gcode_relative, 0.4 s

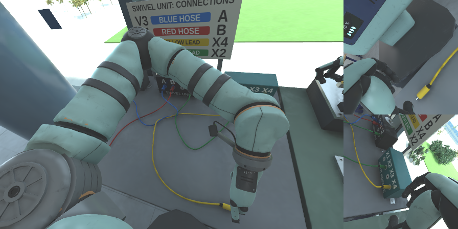R 618 -93 184, 0 0 -100, 48 87 0, 23, tips 14 15 91, 14 64 92, 6 37 62. L 288 6 68, 3 -8 -100, 96 30 0, 23, tips 14 -15 91, 13 -64 92, 5 -36 62. Base. Head 36 39. Camera 182 49 456, 47 46 -75, 57 -81 -14

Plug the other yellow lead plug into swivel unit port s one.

T1 G91 G1 X0.0 Y0.0 Z0.0 A0.0 B0.0 C0.0 S23.3
T2 G91 G1 X-8.0 Y-13.7 Z-17.6 A0.2 B-0.1 C-0.8 S23.2
